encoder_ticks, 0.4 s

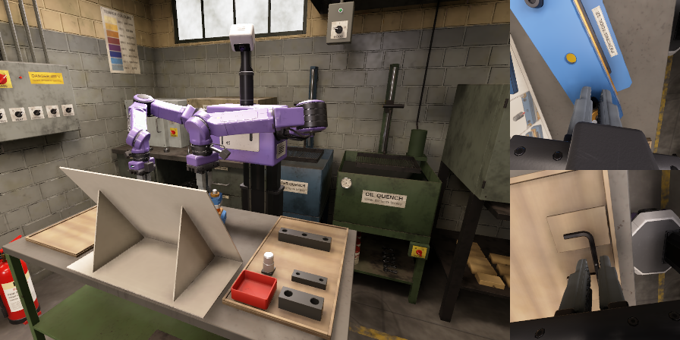R joints 137 68 33 125 72 85 109, 406 -293 49, 0 -1 -100, -100 -8 0, 15. L joints 107 30 78 102 -45 -101 -2, 468 63 127, 0 0 -100, -97 23 0, 12. Torso joints 780. Base. Camera 1122 577 453, -85 -43 -30, -45 89 -1
3607,2818,2422,3474,2866,3010,3290,15,3268,2391,2937,3211,1536,897,2027,12,780,0,0,2048

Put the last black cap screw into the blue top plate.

3592,2814,2421,3472,2862,2994,3299,15,3265,2391,2938,3209,1535,897,2019,27,780,0,0,2048
